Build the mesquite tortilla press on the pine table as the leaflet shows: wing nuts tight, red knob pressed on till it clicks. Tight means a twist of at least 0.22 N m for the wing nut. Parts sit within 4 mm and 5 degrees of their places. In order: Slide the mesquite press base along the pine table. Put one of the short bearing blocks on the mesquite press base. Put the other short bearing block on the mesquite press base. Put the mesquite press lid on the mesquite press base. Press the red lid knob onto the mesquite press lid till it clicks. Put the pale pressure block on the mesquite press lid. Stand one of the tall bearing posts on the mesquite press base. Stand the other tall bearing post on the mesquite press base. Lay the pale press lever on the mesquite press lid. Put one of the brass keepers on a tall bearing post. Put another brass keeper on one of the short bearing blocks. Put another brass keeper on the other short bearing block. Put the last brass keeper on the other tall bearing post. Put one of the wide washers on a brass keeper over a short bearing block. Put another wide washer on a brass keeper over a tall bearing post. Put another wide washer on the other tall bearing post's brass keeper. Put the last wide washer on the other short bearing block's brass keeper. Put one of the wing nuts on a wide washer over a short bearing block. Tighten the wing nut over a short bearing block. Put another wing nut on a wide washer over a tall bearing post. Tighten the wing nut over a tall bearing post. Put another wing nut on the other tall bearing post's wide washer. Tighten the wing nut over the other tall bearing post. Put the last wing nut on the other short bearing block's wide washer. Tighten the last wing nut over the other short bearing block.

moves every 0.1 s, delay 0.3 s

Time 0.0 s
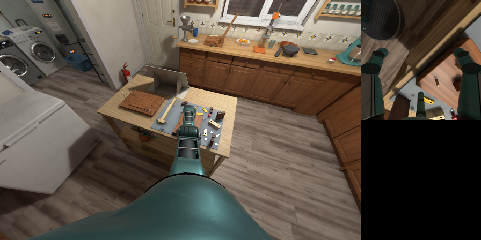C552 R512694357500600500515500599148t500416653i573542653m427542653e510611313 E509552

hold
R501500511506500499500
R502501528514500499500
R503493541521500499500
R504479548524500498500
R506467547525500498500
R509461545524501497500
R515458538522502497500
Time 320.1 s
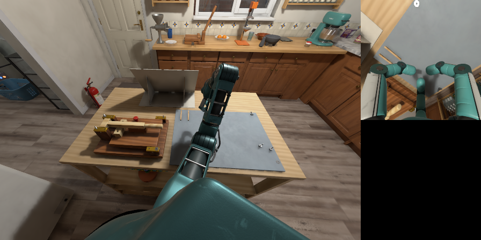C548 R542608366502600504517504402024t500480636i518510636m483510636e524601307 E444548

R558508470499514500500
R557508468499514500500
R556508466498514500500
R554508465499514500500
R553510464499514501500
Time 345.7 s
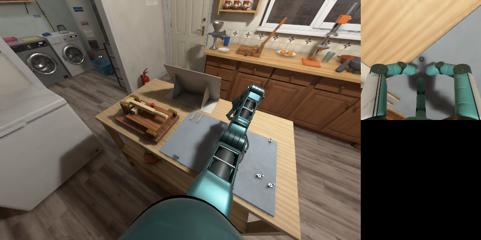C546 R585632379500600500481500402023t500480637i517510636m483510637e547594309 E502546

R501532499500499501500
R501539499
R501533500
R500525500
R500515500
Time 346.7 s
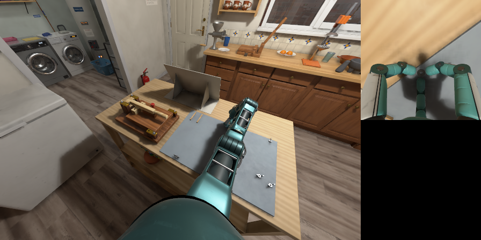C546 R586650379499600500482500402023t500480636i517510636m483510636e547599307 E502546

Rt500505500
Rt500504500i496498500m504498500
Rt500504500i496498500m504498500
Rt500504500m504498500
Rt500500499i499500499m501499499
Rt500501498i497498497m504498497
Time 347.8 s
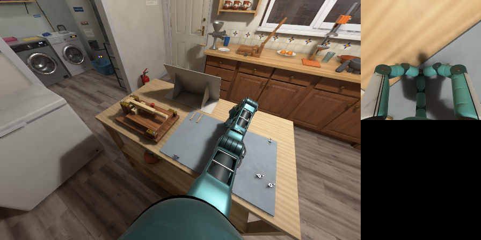C546 R586650379499600500482500402012t500486636i513507636m487507636e547599307 E502546

hold
hold
R500497500
R500492500
R500482500
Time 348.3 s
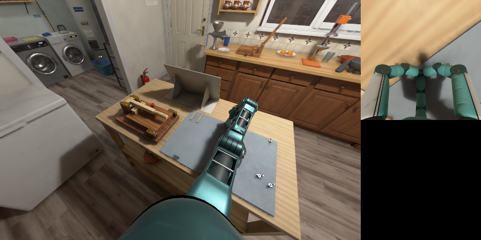C546 R586650379499600500482500402012t500486636i513507636m487507636e547599307 E502546

R500474500
R500469500
R500469500499500500500
R500479501
hold
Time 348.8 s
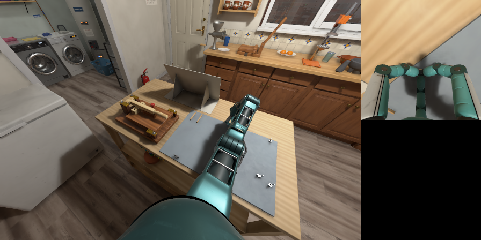C546 R586643379499600500482500402012t500486636i513507636m487507636e547598307 E502546

hold
R500500500
R497498500
R485492501500497500500
R469487503500494500500
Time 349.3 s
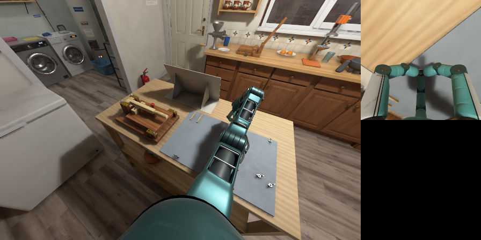C546 R586635379499600499482499402012t500486636i513507636m487507636e548594309 E502546

R451486505500491500500
R440488507500489500500
R435491508500488500500
R434493509500487500500
R435495509499486501500
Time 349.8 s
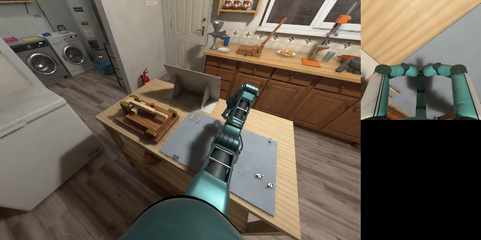C546 R574631380500600500489500401012t500486636i513507636m487507636e542599310 E502546

R435495509499486501500
R435496510500486500500
R434497511500486500500
R435497512500486501500
R435498513500486501500
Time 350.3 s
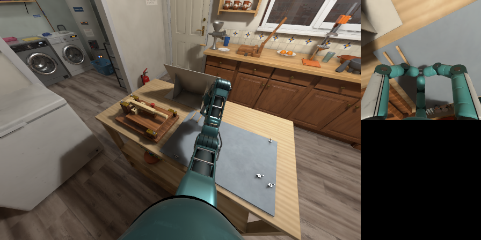C546 R541627385500600500513500401012t500486636i513507636m487507636e526605314 E502546

R436498515500486500500
R438499515500486500500
R446499514500488501500
R458500511500491501500
R477499506
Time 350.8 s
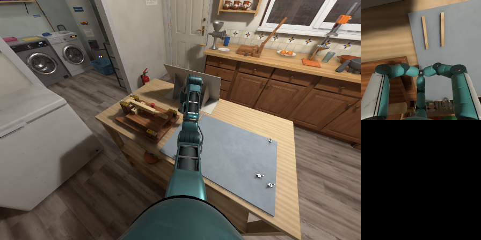C546 R507626391500600500537500407012t500486636i513507636m488507636e509602319 E502546

R492499502501499500500
hold
hold
hold
hold
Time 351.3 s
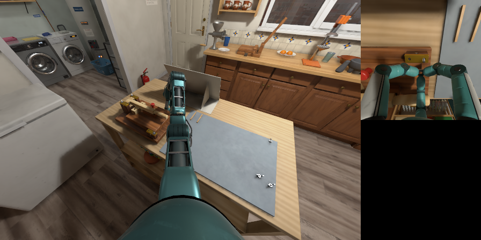C546 R489625395500600500549500413012t500486636i513507636m488507636e500597321 E502546

R501500500
hold
R501500500
hold
hold
R506504505
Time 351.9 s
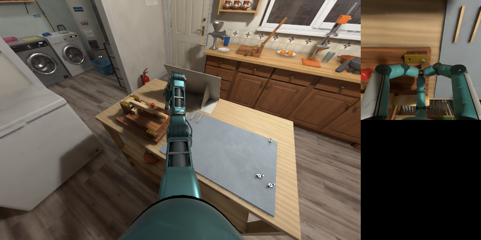C546 R489625395500600500549500413012t500486636i513507636m488507636e500597321 E502546

R511508508
R509511507
R504511503
R500510500
R499508499i497497498m504497497
R499505500
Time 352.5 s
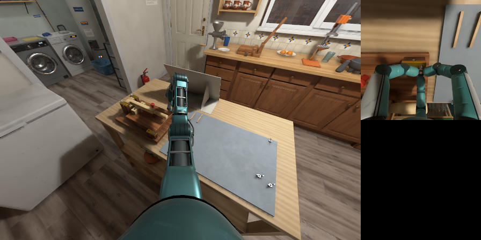C546 R492629398500600500549500413012t500486636i513507636m488507636e502596322 E502546

Rt500503499i497497499m504498498
R500502501i497497498
Rt500503498i497497498
Ri497497498
R500503500i497497498
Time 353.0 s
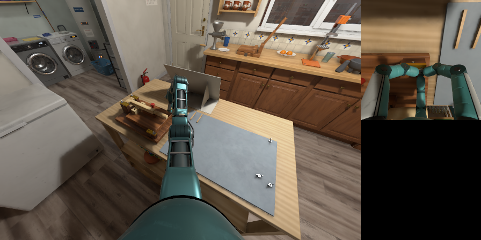C546 R492632398500600500549500413011t500486636i512507636m488507636e502598321 E502546

R500506500
R500507501
R500505500
R499503500
hold
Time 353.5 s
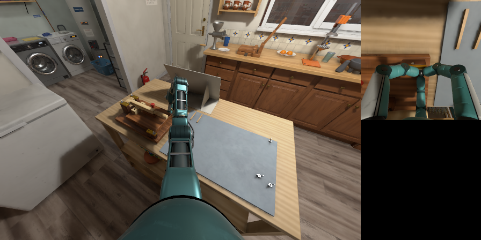C546 R492633398500600500549500413011t500486636i512507636m488507636e502598321 E502546

hold
hold
Rt500501499i498498499m502499499
Rt500501500i499500500m501500500
Rt500499500i501501500m499501500
Rt500498500i502501500m498501500
